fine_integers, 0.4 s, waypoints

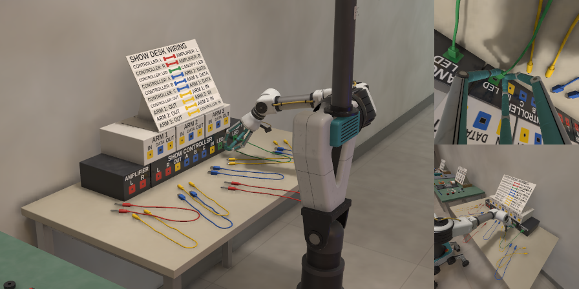R 706 -552 38, 59 10 -80, -16 99 1, 9, tips 0 -21 198, -3 2 198, -9 1 202. Base. Camera -625 1408 940, 54 -76 -35, -81 -58 1
70623,-55202,3766,-2050,24969,748,933,0,-2088,19778,-298,221,19816,-859,60,20193,0,0,0

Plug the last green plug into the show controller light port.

72165,-55160,3702,-2712,24934,991,2953,0,-162,19172,-2633,-1502,18470,2658,-1557,18373,8,11,4
